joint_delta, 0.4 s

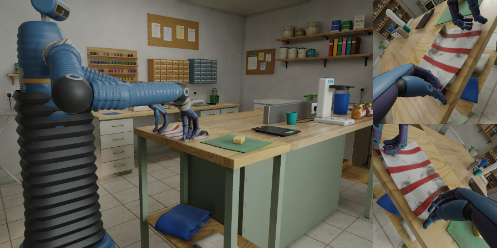R joints -47 67 40 121 72 -60 1, 441 -611 931, -11 -2 -99, 96 26 -11, 21, tips 15 24 144, 23 60 142, 6 60 142, -10 61 137. L joints 70 -8 -93 101 40 -93 87, 432 -370 930, -10 4 -99, -93 34 11, 21, tips 15 -24 144, 23 -59 142, 6 -59 142, -11 -60 137. Torso joints 472. Camera -319 -1562 1210, 62 77 -17, 78 -62 0

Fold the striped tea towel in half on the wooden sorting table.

R496492508504500495495513t500492500i500508500m500507500r500508500 L499501500507500494504513t500508500i500492500m500492500r500492500
